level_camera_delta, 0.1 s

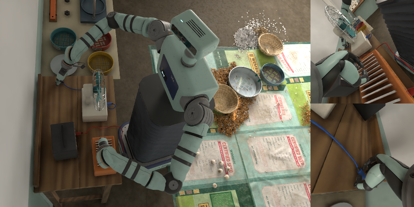R -258 1464 849, -22 97 11, -44 0 -90, 10, tips 15 23 90, 15 56 91, 5 36 62. L 19 1333 428, 5 100 0, 35 -2 -94, 1, tips 15 -29 91, 16 -49 92, 6 -37 63. Base. Camera 1469, 18 87 45, 98 -20 0

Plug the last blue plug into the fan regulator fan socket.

R500508500500500500499t500500501i499500500m500501500 L500500500t500500500i500500500m500500500 B500500500
